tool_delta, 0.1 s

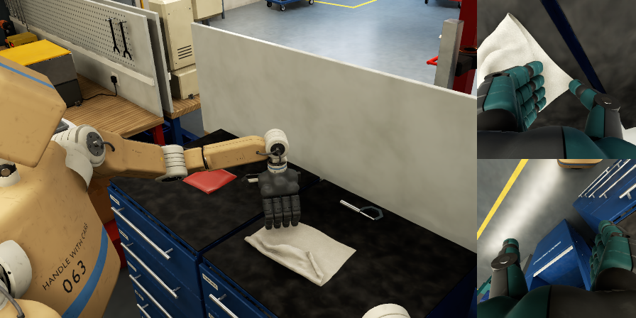R 169 822 420, 0 100 0, 7 0 100, 156, tips 0 -96 181, 43 93 184, 14 93 184, -14 93 184, -43 93 184. L 65 967 1235, 1 100 -2, -10 2 99, 51, tips 0 40 180, 43 -36 183, 14 -36 183, -14 -36 183, -43 -36 183. Camera 1001, -4 52 86, 100 7 0

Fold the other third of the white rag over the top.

R500500500 L500500506t500500500i500500500m500500500r500500500l500500500
